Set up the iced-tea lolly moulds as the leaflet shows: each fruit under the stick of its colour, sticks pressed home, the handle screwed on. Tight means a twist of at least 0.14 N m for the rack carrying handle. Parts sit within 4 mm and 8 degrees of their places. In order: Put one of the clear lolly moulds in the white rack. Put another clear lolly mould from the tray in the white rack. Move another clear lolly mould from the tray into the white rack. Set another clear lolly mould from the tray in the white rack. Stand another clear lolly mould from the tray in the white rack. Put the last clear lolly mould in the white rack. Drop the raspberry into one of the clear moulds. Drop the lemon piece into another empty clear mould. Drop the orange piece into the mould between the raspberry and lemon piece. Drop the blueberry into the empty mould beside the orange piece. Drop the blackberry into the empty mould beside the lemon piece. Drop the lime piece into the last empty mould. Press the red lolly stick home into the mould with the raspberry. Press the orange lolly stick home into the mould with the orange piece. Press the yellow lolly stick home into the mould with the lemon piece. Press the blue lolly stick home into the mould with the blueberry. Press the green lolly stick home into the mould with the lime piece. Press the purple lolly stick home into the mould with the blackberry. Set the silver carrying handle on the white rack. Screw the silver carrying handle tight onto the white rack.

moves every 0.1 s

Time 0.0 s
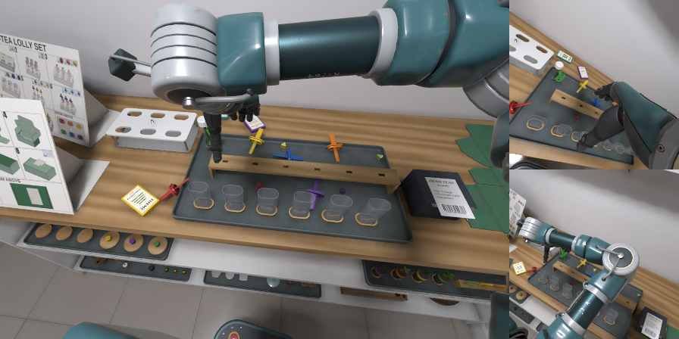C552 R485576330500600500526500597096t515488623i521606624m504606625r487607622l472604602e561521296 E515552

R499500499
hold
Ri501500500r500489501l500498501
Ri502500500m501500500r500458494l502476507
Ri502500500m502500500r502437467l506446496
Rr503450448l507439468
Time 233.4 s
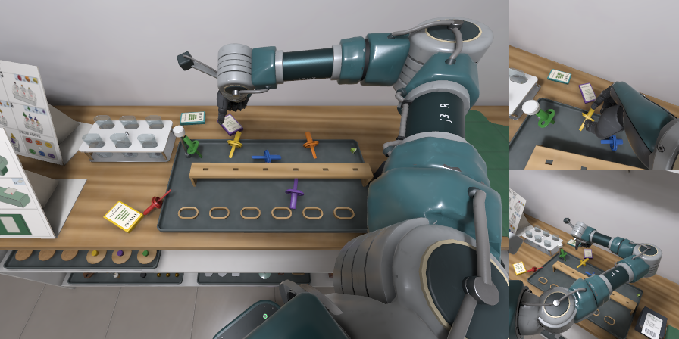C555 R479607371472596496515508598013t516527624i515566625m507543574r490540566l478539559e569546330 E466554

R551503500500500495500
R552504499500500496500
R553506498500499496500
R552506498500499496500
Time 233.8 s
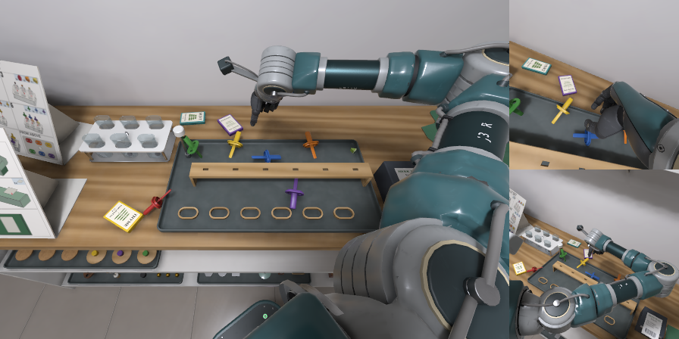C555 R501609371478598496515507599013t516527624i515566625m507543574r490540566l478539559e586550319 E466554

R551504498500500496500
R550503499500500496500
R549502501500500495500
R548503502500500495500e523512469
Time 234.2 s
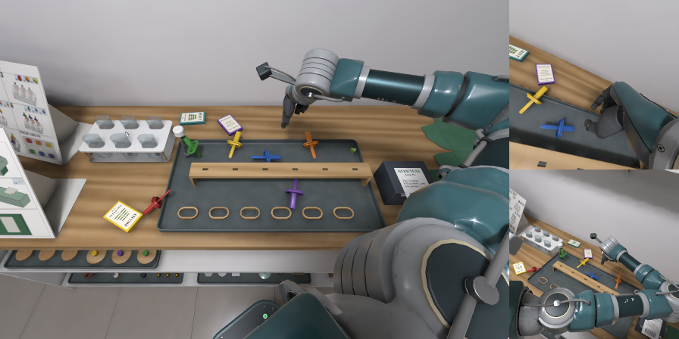C555 R522610371484599496515506599013t516527624i515566625m507543574r490540566l478539559e598553305 E466554

R548504502500500496500e521514467
R550505500500500496500e519514467
R551506498500499496500
R551509498500499496500
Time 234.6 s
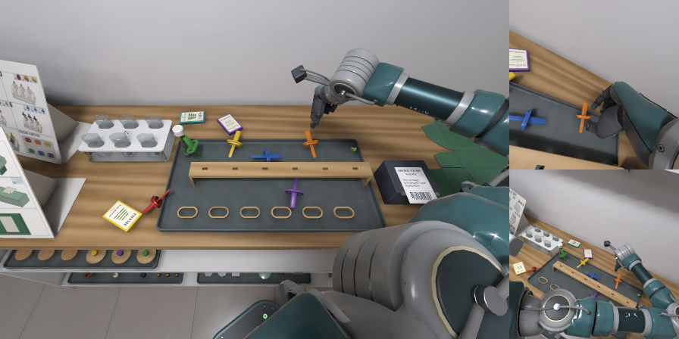C555 R543612372490599496515506599013t516527624i515566625m507543574r490540566l478539559e606558292 E466554

R549510500500500496500
R548512502501499496500e509507475
R546514502502498496500e508507476
R546515499503498496500e508506474
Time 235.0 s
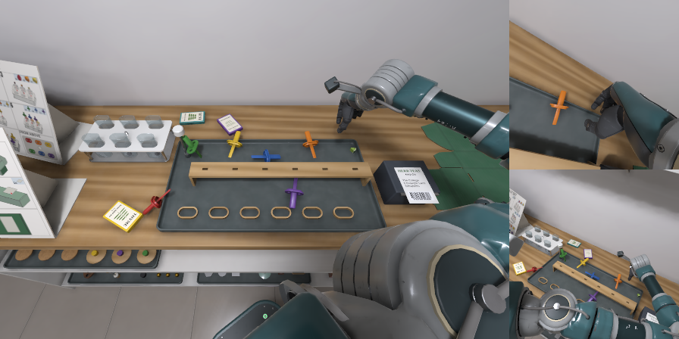C555 R564618373495600496514504599013t516527624i515566625m507543574r490540566l478539559e610561281 E466554

R545516496503498496500e507504475
R540521496502498497500e505503480
R532527497502498498500e503502488
R519527499e501502496
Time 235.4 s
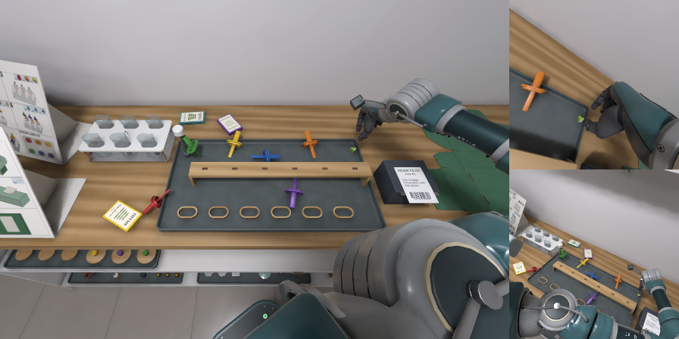C554 R581626372499600500511501599013t516527624i515566625m507543574r490540566l478539559e612562273 E466554

R508523499
R501514500
R499509499
R499507499
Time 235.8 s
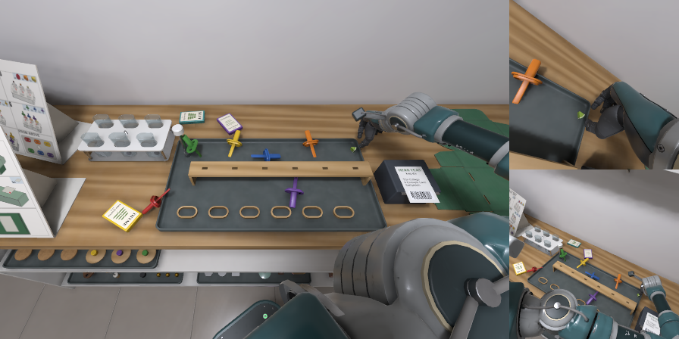C555 R583633372500600500510500599013t516527624i515566625m507543574r490540566l478539559e612562273 E466554

R499508500
R498509500
R498508499
R499506499
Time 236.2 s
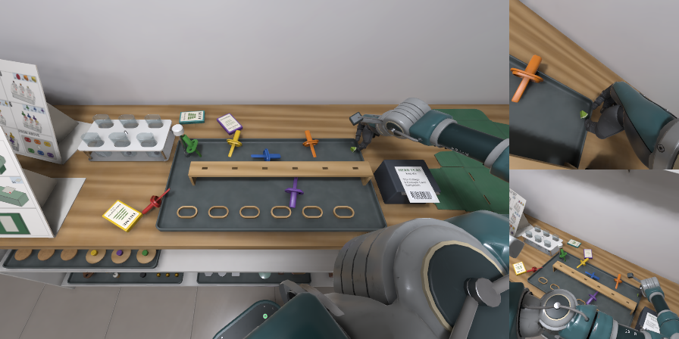C555 R583637372500600500510500599013t516527624i515566625m507543574r490540566l478539559e611561275 E466554

R499505500
hold
hold
hold
R499501498
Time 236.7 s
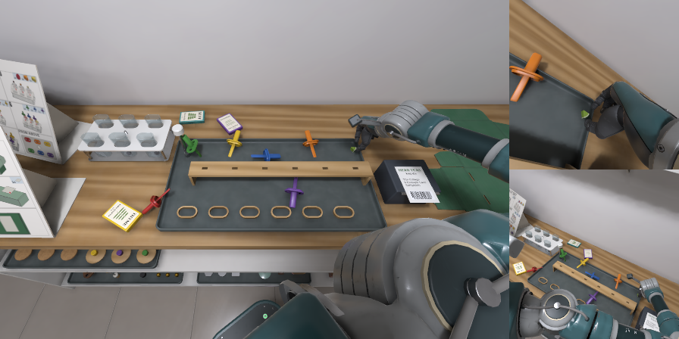C555 R583638372500600500510500599013t516527624i515566625m507543574r490540566l478539559e611561275 E466554

R498503498
R498505499
R497506499e498503504
R498506499e498503504
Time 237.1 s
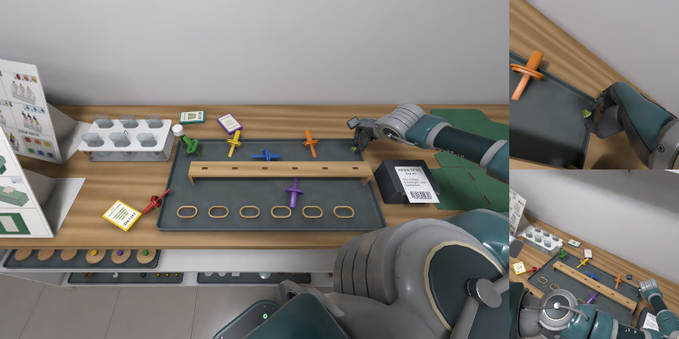C555 R583641372500600500510500599013t516527624i515566625m507543574r490540566l478539559e611562276 E466554

R498506500e499502504
R499507500
R499506500
R499505499
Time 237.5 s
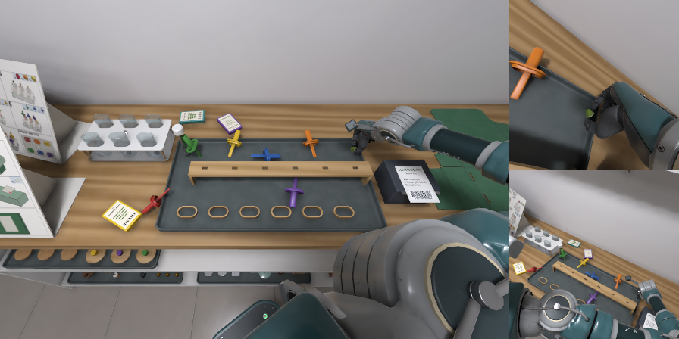C555 R582643373500600500510500599013t516527624i515566625m507543574r490540566l478539559e611562277 E466554

R499504499
hold
hold
Rt499501500i500498500
Rt499503500i500496500
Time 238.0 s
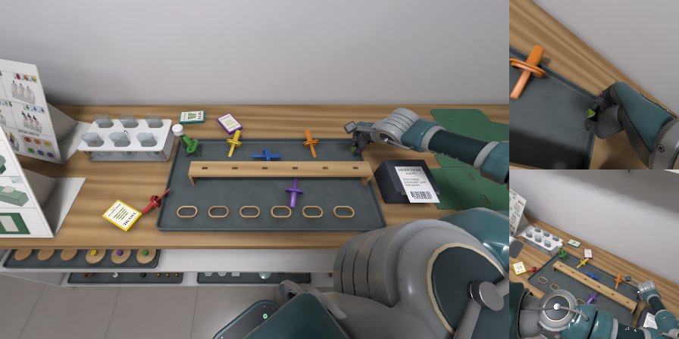C554 R582644373500600500510500599012t515527624i515565625m507543574r490540566l478539559e611562278 E466554

hold
Rt500503500i501495500
Rt500503500i500495500
Ri500495500
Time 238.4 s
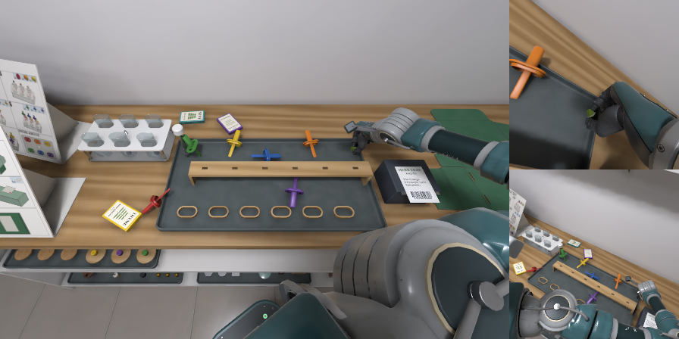C554 R582644373500600500510500599006t515531624i515561626m507543574r490540566l478539559e611562278 E466554

Rt500503501i501494500
Rt500503501i501493500
Rt501502499i501496498
Rt501505498i501493497m500500497r500500497l501500498
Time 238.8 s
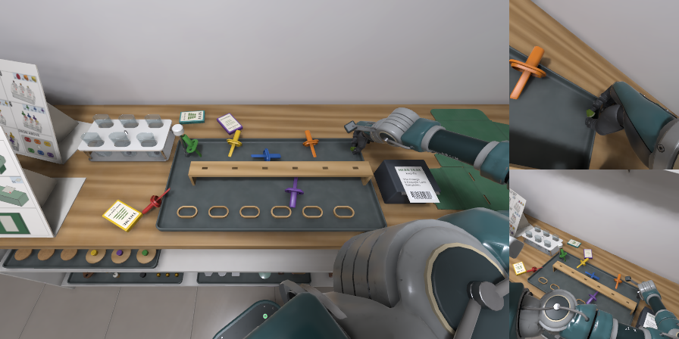C554 R582644373500600500510500599005t515531625i516559626m506543574r490540566l478539559e611562278 E466554

Ri501494497
Rt500508498i501492498m500500497r500500497l501500497
Rm500500497r500500497
Rm500500497r500500497l500500498
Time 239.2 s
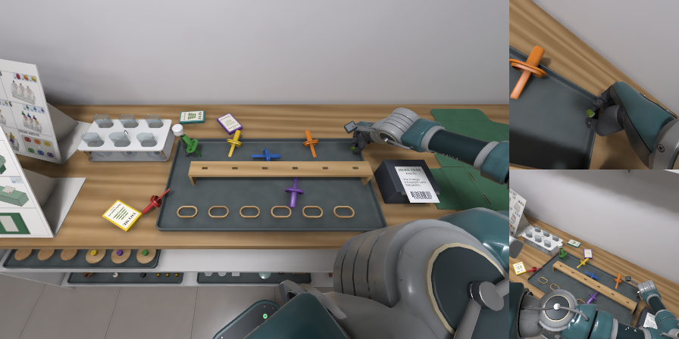C554 R582644373500600500510500599004t515532624i516558626m507544569r490540561l479539556e611562278 E466554

hold
Rm500500497r500501498l500501498
R500499498
R500496498
R499492499t501506499i501494499r500501499
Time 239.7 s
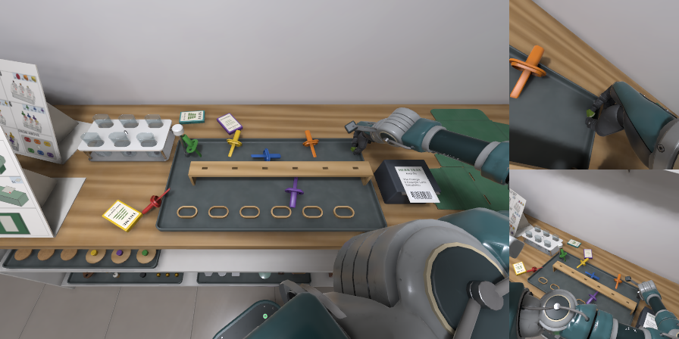C555 R583643372500600500511500599004t515532624i516558626m507544567r490541560l479540554e611562277 E466554

R498490499r500501500
R498490499m500500501
R498490499l500500501
R498492499
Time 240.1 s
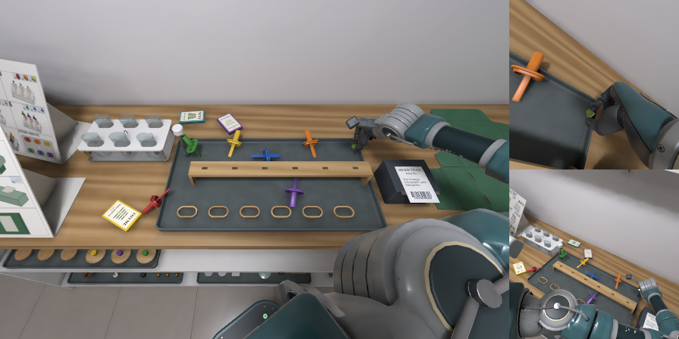C555 R582639373500600500510500599004t515532625i516558626m507544567r490542560l479540554e611562276 E466554

R499494500
R499496500
hold
hold
